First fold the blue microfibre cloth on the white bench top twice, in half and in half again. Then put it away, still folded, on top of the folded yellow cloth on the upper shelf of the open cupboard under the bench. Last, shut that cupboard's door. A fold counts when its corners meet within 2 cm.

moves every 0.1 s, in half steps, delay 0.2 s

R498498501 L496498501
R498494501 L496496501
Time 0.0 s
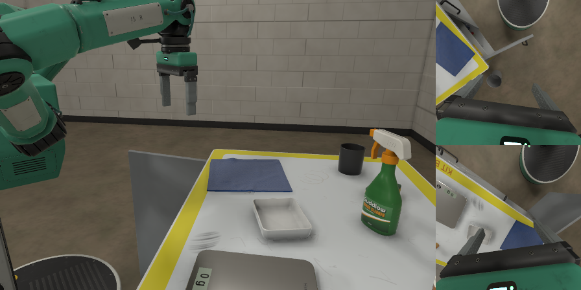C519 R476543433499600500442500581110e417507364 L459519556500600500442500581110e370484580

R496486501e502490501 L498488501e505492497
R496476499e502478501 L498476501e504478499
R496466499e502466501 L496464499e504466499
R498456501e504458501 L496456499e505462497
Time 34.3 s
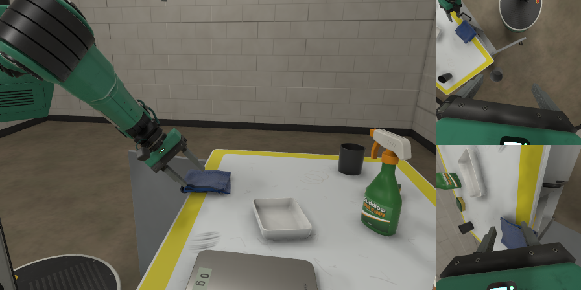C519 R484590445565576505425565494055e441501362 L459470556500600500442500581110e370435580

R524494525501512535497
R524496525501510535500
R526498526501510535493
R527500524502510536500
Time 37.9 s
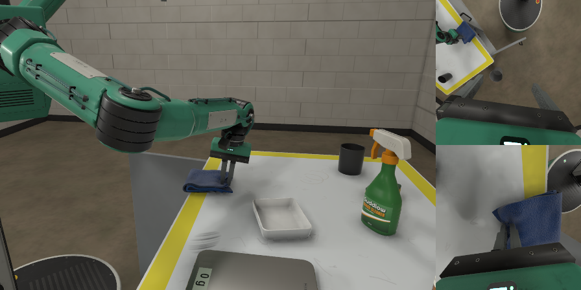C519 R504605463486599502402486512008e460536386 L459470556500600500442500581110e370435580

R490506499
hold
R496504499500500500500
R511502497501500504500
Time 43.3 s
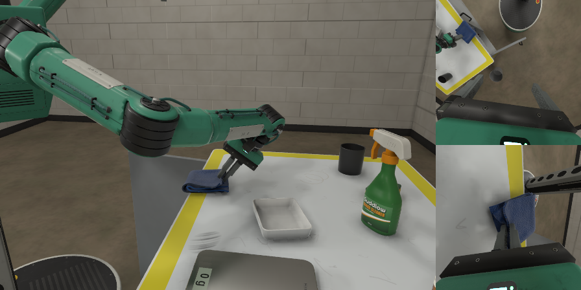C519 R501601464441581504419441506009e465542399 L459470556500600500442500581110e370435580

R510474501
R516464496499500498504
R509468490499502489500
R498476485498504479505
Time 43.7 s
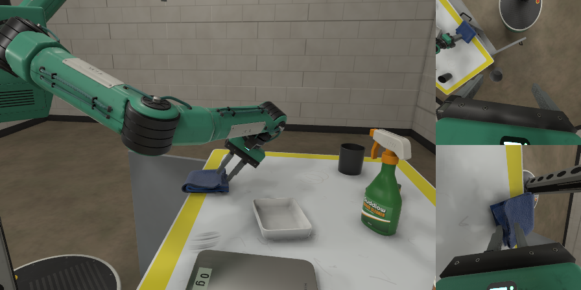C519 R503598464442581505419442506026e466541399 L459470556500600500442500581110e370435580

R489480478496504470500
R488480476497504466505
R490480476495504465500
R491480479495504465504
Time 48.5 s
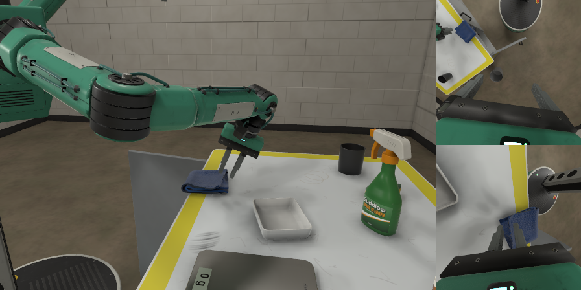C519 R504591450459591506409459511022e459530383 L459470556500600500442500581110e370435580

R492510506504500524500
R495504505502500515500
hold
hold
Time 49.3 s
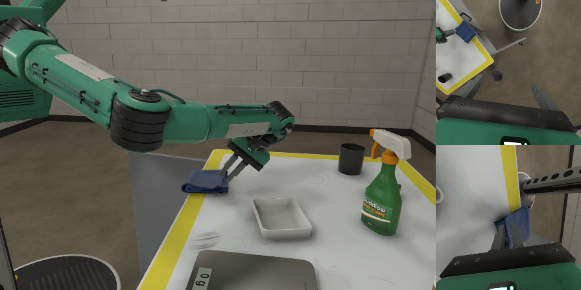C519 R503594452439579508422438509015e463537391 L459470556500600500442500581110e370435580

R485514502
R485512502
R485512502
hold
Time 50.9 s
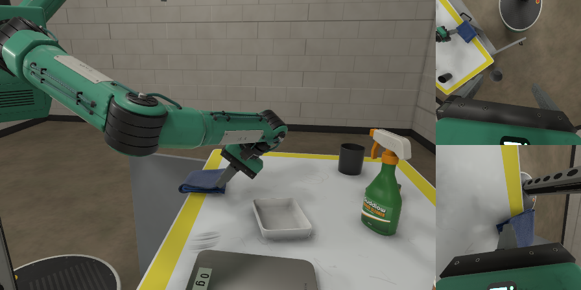C519 R499600452439579508422439510000e461538390 L459470556500600500442500581110e370435580

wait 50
R499490502501500504500
R508482502503500513500
R513482504504500522500e522510541
R517490507504500522500e531510552
R515500506502500521500e527504551
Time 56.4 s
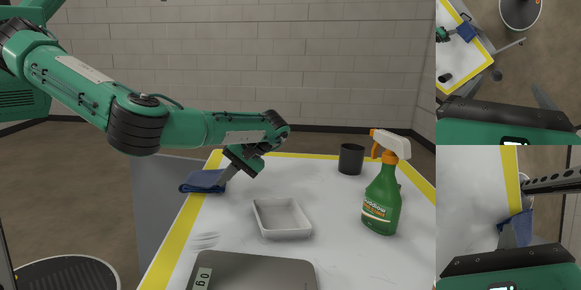C519 R500599452436576508425435509000e462539392 L459470556500600500442500581110e370435580

R507510504503500519500e525504546
R499510502502500515500e517504536
hold
hold
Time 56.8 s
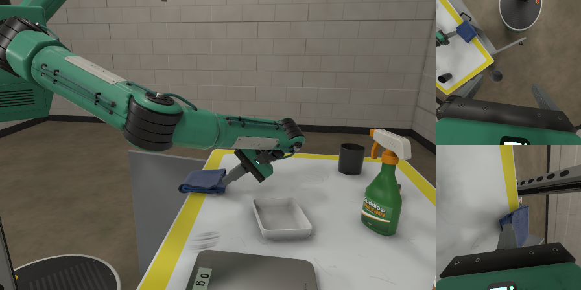C519 R503599454424564510436423508000e467540401 L459470556500600500442500581110e370435580

hold
R499490496499500489500
R498482493497500481500
R496476493495500474500
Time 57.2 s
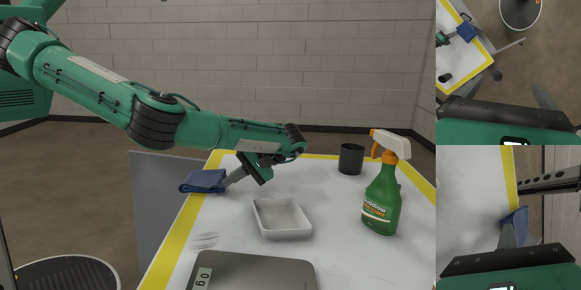C519 R503600454422562510439421508000e468540402 L459470556500600500442500581110e370435580

R494478492496502470512
R489480487496504470500
R482484483495506472514
R480488484496506476500
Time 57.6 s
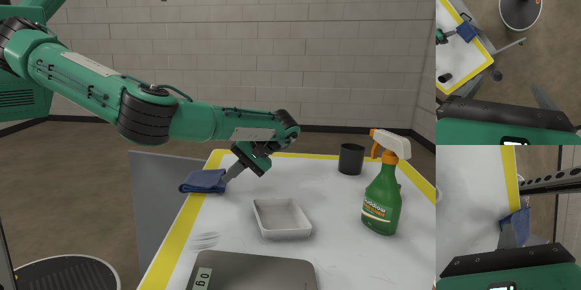C519 R503596452434575509426434510006e465534393 L459470556500600500442500581110e370435580

R483490487497506481500
R490494493499504489500
R494496498499502496500
hold
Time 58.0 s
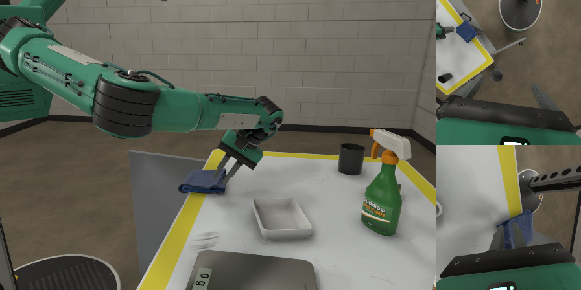C519 R500594448449586509415449515020e459527382 L459470556500600500442500581110e370435580

hold
R489508503
R482518505
R480522505
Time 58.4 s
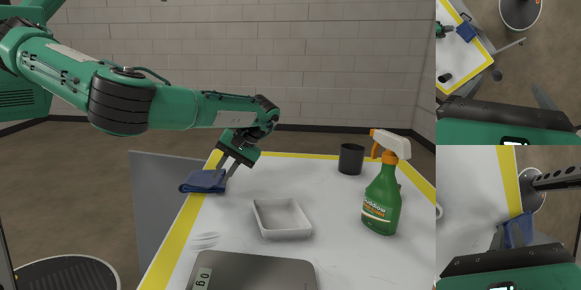C519 R500594448451587509415450515020e459527381 L459470556500600500442500581110e370435580

R482518503
R484516504
R487516503
hold
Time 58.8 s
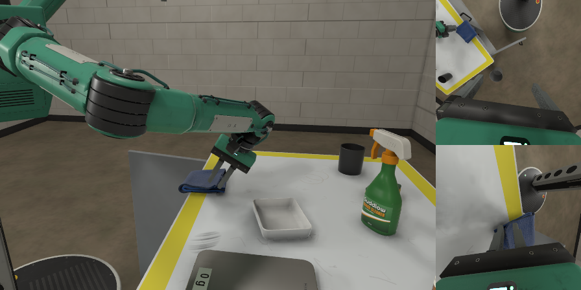C519 R497598449451587509415450515020e458527380 L459470556500600500442500581110e370435580

hold
hold
R498498499500500500493
hold
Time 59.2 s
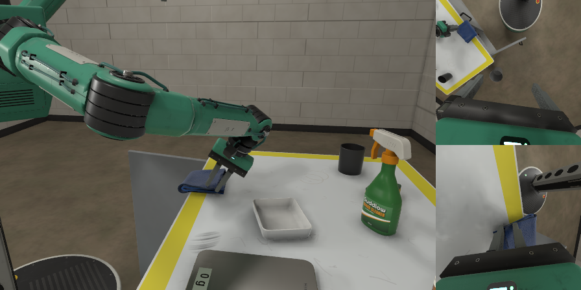C519 R495601449451587509415450515020e458528380 L459470556500600500442500581110e370435580

hold
hold
R498496501500500500495
hold
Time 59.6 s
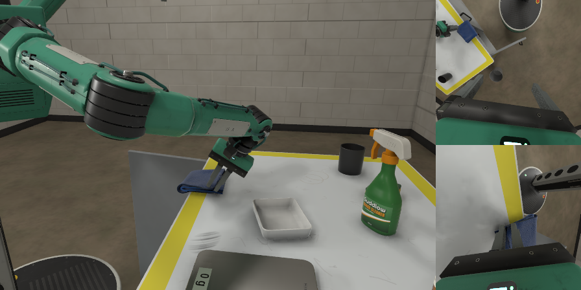C519 R495601449451587509415450515013e458528380 L459470556500600500442500581110e370435580

hold
R498498499
R500498500500500500495
hold
hold
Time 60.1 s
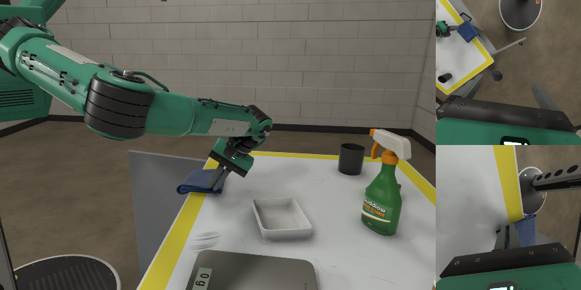C519 R495601449451587509415450515006e458528380 L459470556500600500442500581110e370435580

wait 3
R500492500499500502500
R504482501502500507500
R506480502502500509500
hold
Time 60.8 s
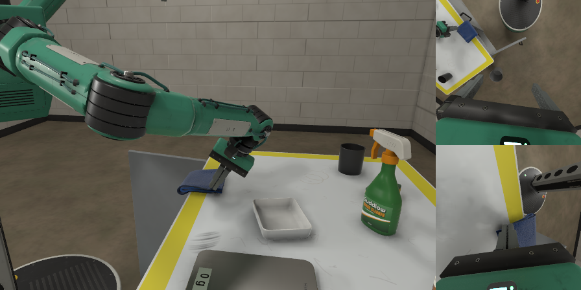C519 R495600449450586509415449515001e458528381 L459470556500600500442500581110e370435580

hold
hold
R505492504503500505500
R513490506503500511500
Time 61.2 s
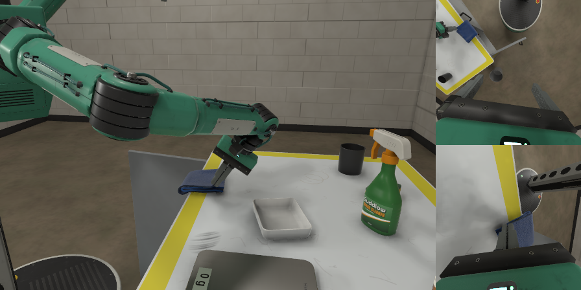C519 R497598449447584510417446515001e459529382 L459470556500600500442500581110e370435580

R519494507503500511500
R519502505502500509500
R517504505500500506500
R513504504500500506500
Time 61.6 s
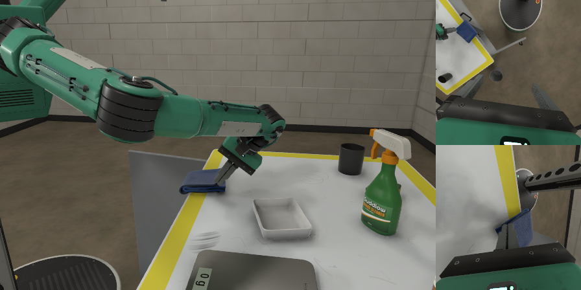C519 R499597450442581511421441514001e461531386 L459470556500600500442500581110e370435580

hold
hold
R498498501
hold
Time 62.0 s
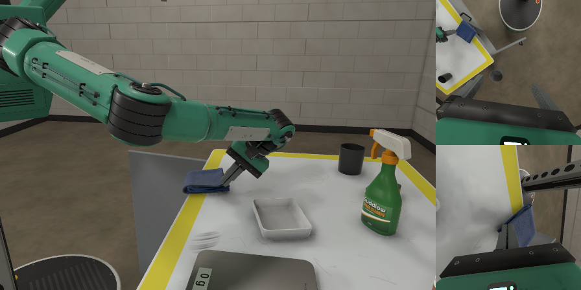C519 R503598451438578511424437514001e463534390 L459470556500600500442500581110e370435580

hold
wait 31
R498500499500500500510
R500500500500500500511
R500496500
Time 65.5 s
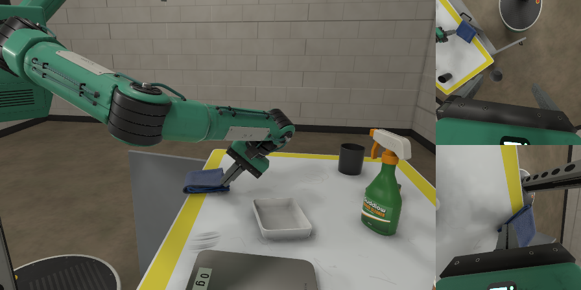C519 R503599451438578511423437514001e463534390 L459470556500600500442500581110e370435580

R502490501500500500503
R509480498
R516472496501498498500
R512476501500488494500
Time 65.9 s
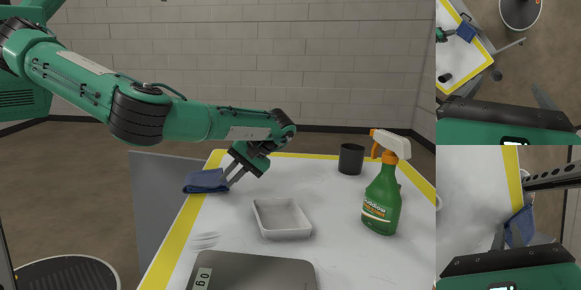C519 R504598451438578511424437514015e464534391 L459470556500600500442500581110e370435580

R504486509499478489500
R499492512498470485500e513490514
R501492513498466483500e511492513
R501490513498464483500
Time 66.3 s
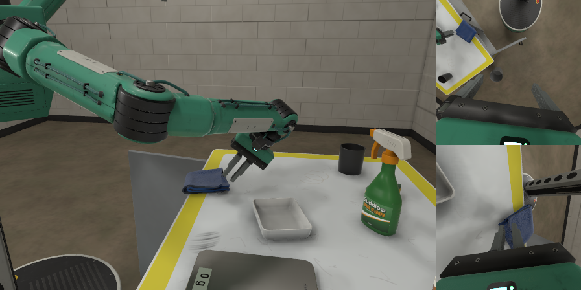C519 R506594452441580506420440507015e465533392 L459470556500600500442500581110e370435580

R500492515500464484500
R500492515503466482500
R500492515505466483500
R501490513505466483500
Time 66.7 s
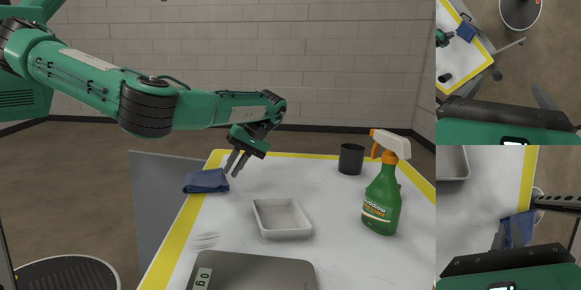C519 R507593455453588491414452483015e467532394 L459470556500600500442500581110e370435580

R501492513504466485500
R500492515506466485500
R498494514506464485506
R499494512508464488500
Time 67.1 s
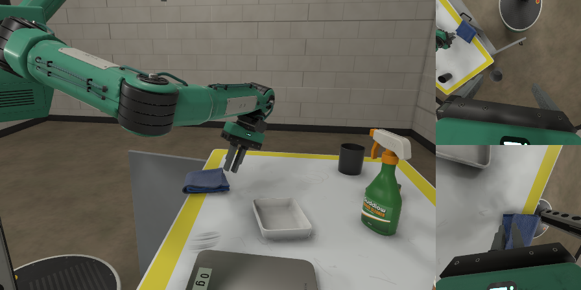C519 R507592458467593484416463460015e467531394 L459470556500600500442500581110e370435580

R497496510507464490511
R495496509507464491500
R495498509508464492505
R495498511508464492500
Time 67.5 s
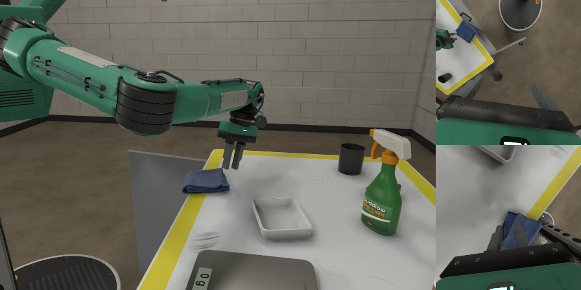C519 R507591460480596482427473437026e466530393 L459470556500600500442500581110e370435580

R495498511508462492505
R495498509508462494500
R495498509510464494505
R495498509510464494500
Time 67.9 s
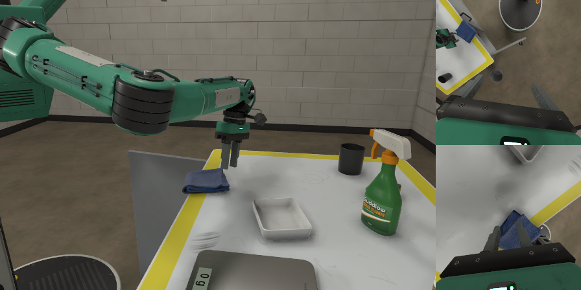C519 R507591462490598484447481418036e465529391 L459470556500600500442500581110e370435580

R495498509510464494506
R495498511511464497500e496490491
R495498511511464497505
R495498509511462497500
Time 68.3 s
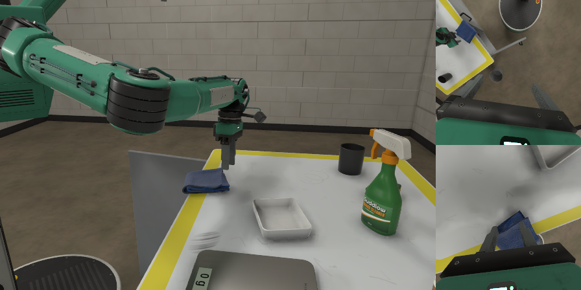C519 R506591464497599490470489405047e464528388 L459470556500600500442500581110e370435580

R495498509511464499503
R495498509509468498500
R496496507509474498500
R496496505504484499500
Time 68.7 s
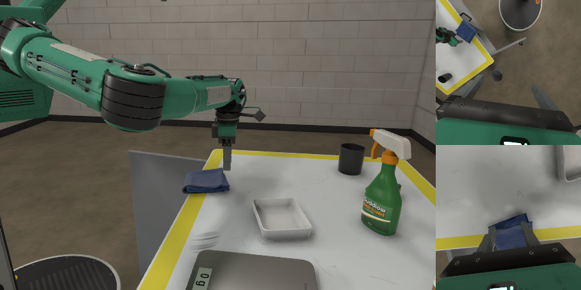C519 R506591466500600497497497400055e463526386 L459470556500600500442500581110e370435580

hold
hold
hold
R496512501506492502507
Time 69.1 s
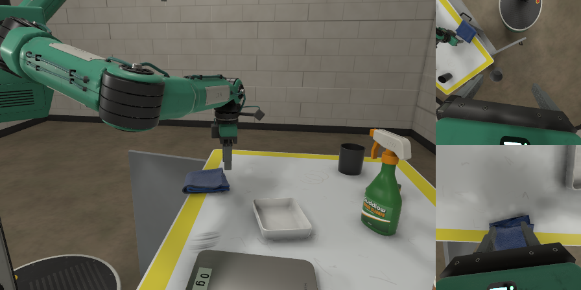C519 R506591467500600500507500400055e462526385 L459470556500600500442500581110e370435580

R492526500510482501514
R492534500510480501500
R494534500510482501500
R494532500506488500500
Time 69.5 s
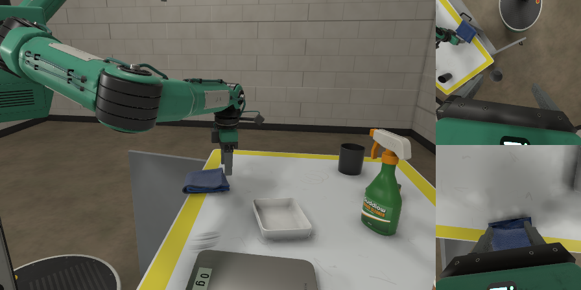C519 R505595467499600504515504401069e461526384 L459470556500600500442500581110e370435580

R496526501504494499500
R496524501
R498520499500500500500
R498512499
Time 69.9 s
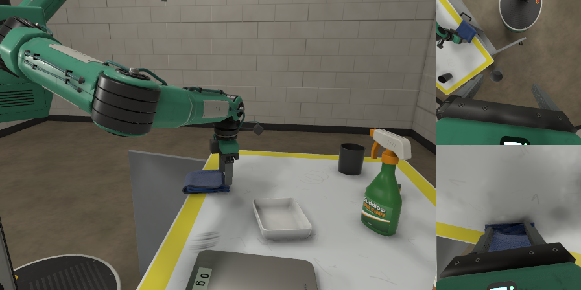C519 R504602467498600509522509403069e460527383 L459470556500600500442500581110e370435580

hold
hold
hold
R497504497500500500505
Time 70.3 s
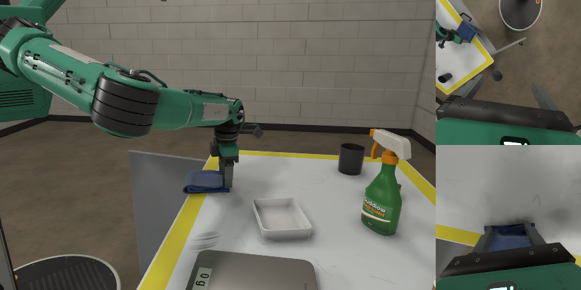C519 R504604467498600509522509403069e460528383 L458470556500600500442500581110e370435580

R497502497500500500509
R497502495
R497502495500500500504
R498504493
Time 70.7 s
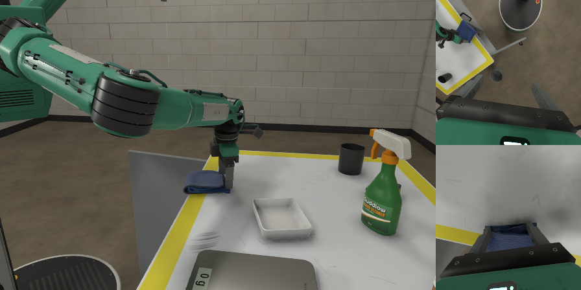C519 R504604467498600508522509403078e460528383 L459470556500600500442500581110e370435580

R496504493500500500505
R496502493
hold
R497504497
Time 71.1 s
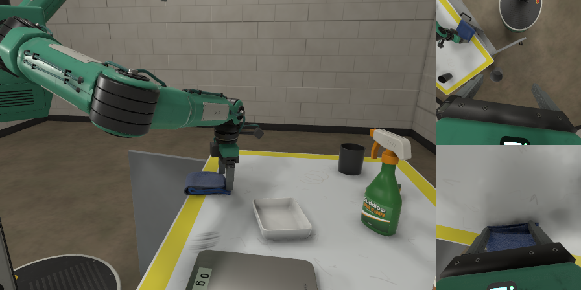C519 R504604466498600508522508403086e460528382 L459470556500600500442500581110e370435580

R497502497
R497492497
R496478499
R498454501
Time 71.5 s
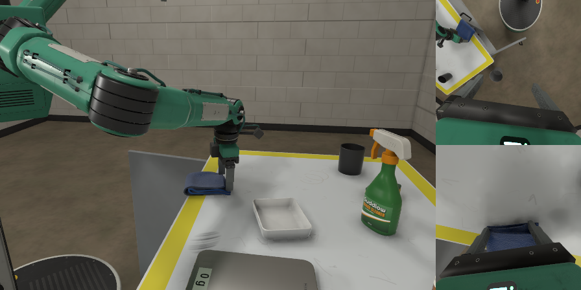C519 R504604465498600508522508403086e459527382 L459470556500600500442500581110e370435580

R498440501
R498454501
hold
hold
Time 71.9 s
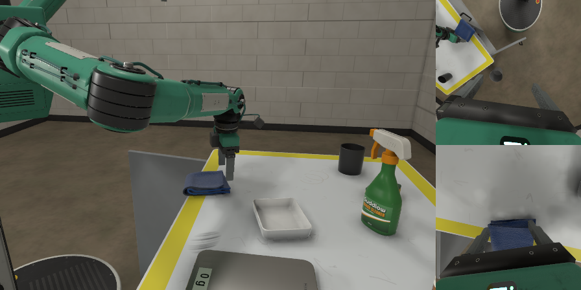C519 R504594465498600508522509403086e459525381 L459470556500600500442500581110e370435580

hold
hold
R488502492496512499484
R477508485492522498473
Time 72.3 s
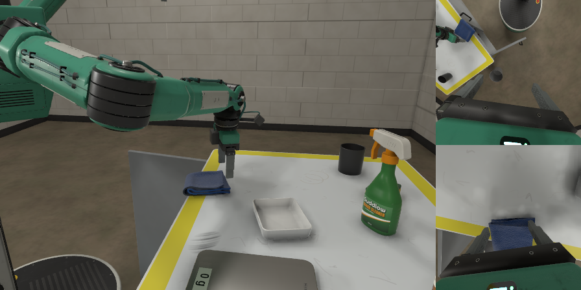C519 R504594465498600508522509403086e459524380 L459470556500600500442500581110e370435580

R475516485490524497500
R481522486490520499500
R491526493494512500500
R499528498496504501500
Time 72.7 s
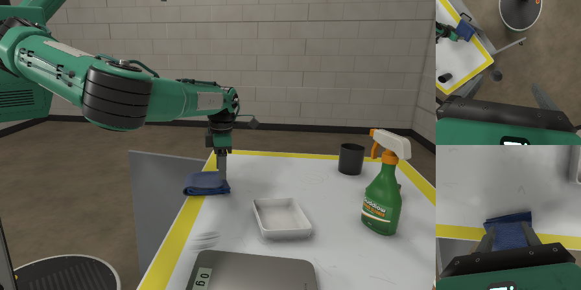C519 R501597462500600503508503400059e458524379 L459470556500600500442500581110e370435580

R502528501
R500524500498502499500
R496512499501510498500
R492506500501520498500
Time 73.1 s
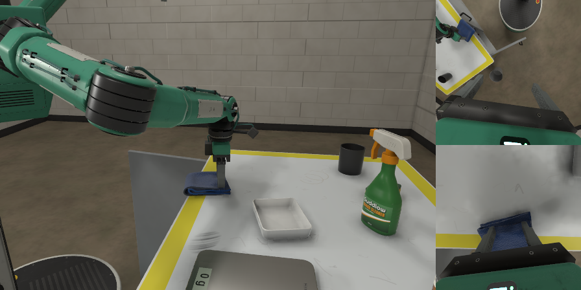C519 R501602462500600500505500400059e459526381 L459470556500600500442500581110e370435580

R492506500500524500500
R492502500499520502500
R494488500500512500500
R496472501500506500500
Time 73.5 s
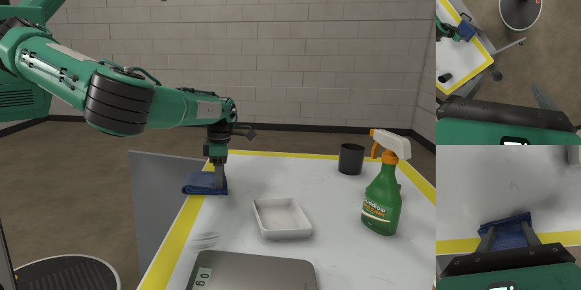C519 R500603462500600500491500400059e458527380 L458470556500600500442500581110e370435580

R496462499
R496460499
R498474501
R498490501
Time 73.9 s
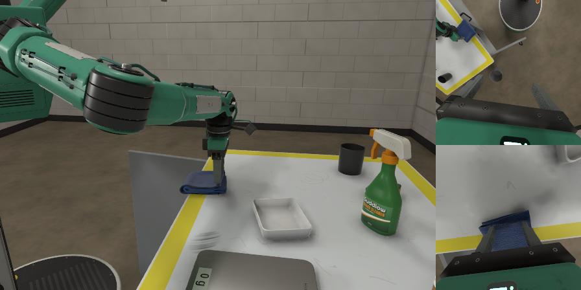C519 R500598461500600500487500401059e458525380 L459470556500600500442500581110e370435580

hold
hold
R489494501507510498500
R482488503514522495500
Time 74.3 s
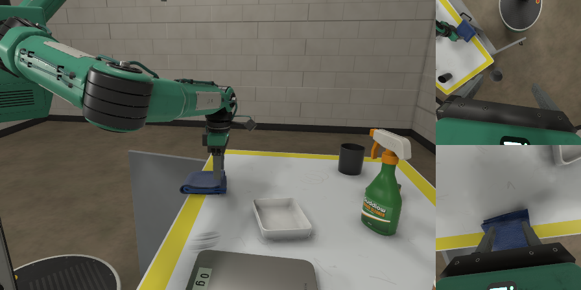C519 R500596461500600500487500401059e458524379 L459470556500600500442500581110e370435580

R479484502518530495500
R476484504521532493500
R476486504521532493500
R476486504519532493500
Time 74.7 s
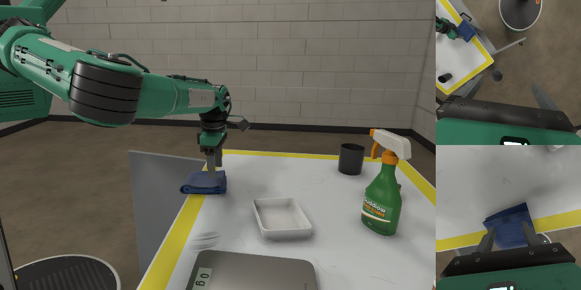C519 R497594462504599510471511405059e455521375 L459470556500600500442500581110e370435580

R479484502517532490500
R477484502518532488500
R476486504518532488500
R474488503518532488500
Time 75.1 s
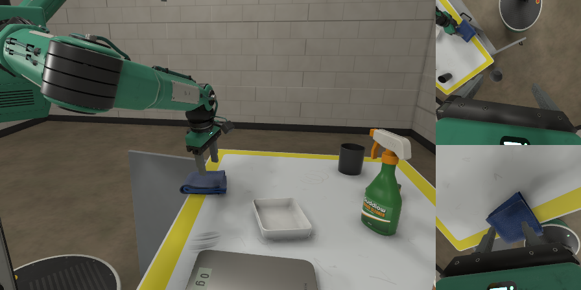C519 R493592462512597520453524415059e449514369 L459470556500600500442500581110e370435580

R476490504516532486500
R474494503514532485500
R474498505515532483500
R472502505516530481500
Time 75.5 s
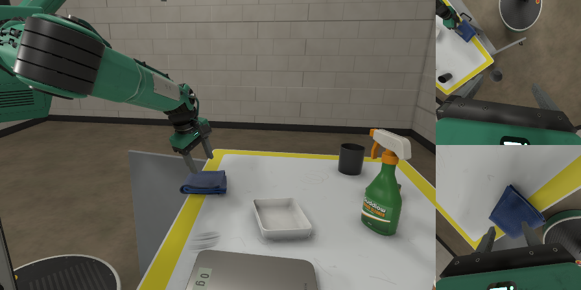C519 R488589463526592528437539432059e444508364 L459470556500600500442500581110e370435580

R472506505514530481500
R472508505512530478500
R471510507510530478500
R471510507510530478497
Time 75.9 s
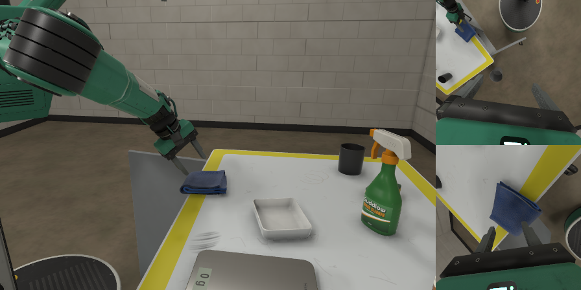C519 R482590464547583529430555455059e443506363 L459470556500600500442500581110e370435580

R472510505509530475497
R472510505509530475500
R471510507507530475500e529576537
R471510507505530474500e528586543
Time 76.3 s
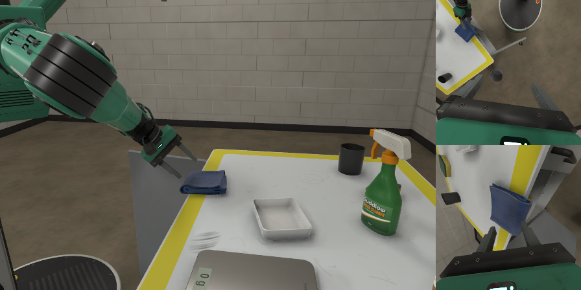C519 R476593465566572523432570476056e446515366 L459470556500600500442500581110e370435580

R471508507503530474500
R469510506503530476500
R471510507501530475500
R472510505499530475500
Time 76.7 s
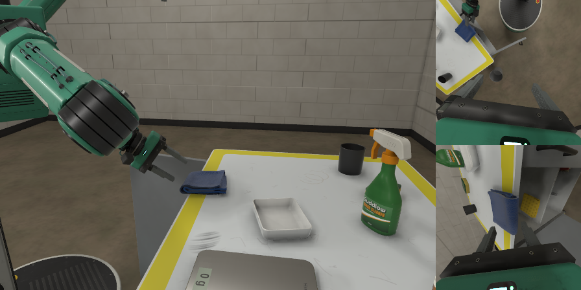C519 R471595466579560512441580491056e451532374 L459470556500600500442500581110e370435580

R474510505498526477500
R476508504499522481500e482578541
R485504502499514489500e480550519
hold
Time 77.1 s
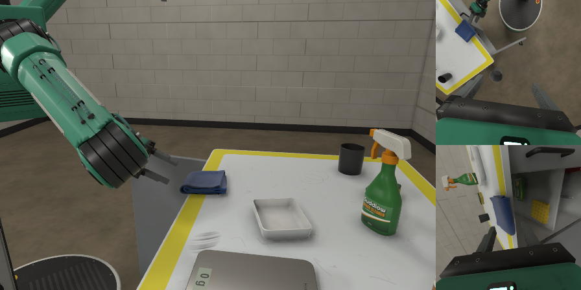C519 R465598467590543493457590504056e451552386 L459470556500600500442500581110e370435580

hold
hold
hold
hold
R513506497
